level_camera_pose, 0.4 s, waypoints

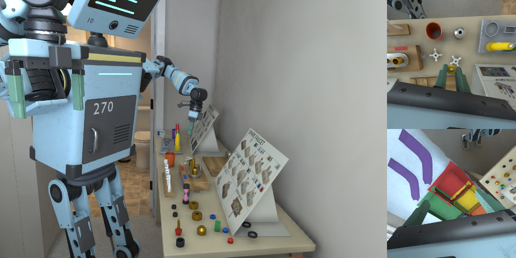R -269 86 511, 0 100 0, 46 0 89, 110. L -5 339 1421, -19 98 2, 12 0 99, 20. Base. Camera 1317, 1 22 98, 100 -4 0
R433521378500600500546500589110 L499585605481598502512500599020 B500500500

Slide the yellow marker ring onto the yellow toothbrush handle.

L485585639477597498490499600001
